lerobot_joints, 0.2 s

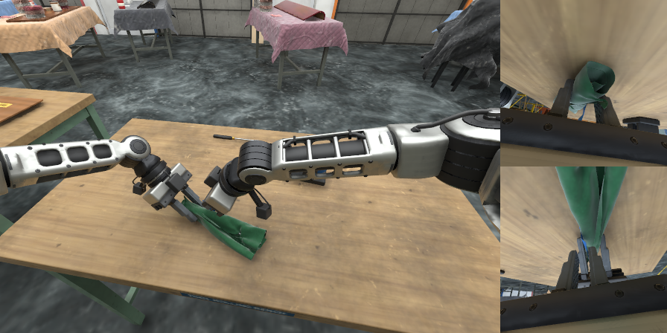R joints 83 13 -103 96 66 -43 21, 438 115 920, 24 53 -82, -94 32 -7, 16. L joints 76 47 -102 81 128 -61 -93, 441 159 868, -21 -61 -76, 95 -32 0, 31. Torso joints 448. Base. Camera 123 4 1327, 73 3 -68, 5 -100 0
{"right_j1.pos": 83.5, "right_j2.pos": 13.1, "right_j3.pos": -103.4, "right_j4.pos": 95.8, "right_j5.pos": 66.1, "right_j6.pos": -43.2, "right_j7.pos": 20.6, "right_grip.pos": 15, "left_j1.pos": 75.9, "left_j2.pos": 46.9, "left_j3.pos": -102.2, "left_j4.pos": 80.7, "left_j5.pos": 128.2, "left_j6.pos": -61.0, "left_j7.pos": -93.0, "left_grip.pos": 28, "t1.pos": 448.1, "forward.pos": 0.0, "left.pos": 0.0, "turn_left.pos": 0.0}

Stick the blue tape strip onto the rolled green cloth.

{"right_j1.pos": 83.6, "right_j2.pos": 13.3, "right_j3.pos": -103.4, "right_j4.pos": 96.1, "right_j5.pos": 66.1, "right_j6.pos": -43.2, "right_j7.pos": 20.6, "right_grip.pos": 15, "left_j1.pos": 75.9, "left_j2.pos": 46.8, "left_j3.pos": -102.2, "left_j4.pos": 80.7, "left_j5.pos": 128.2, "left_j6.pos": -60.9, "left_j7.pos": -93.0, "left_grip.pos": 27, "t1.pos": 448.1, "forward.pos": -0.1, "left.pos": 0.1, "turn_left.pos": 0.0}
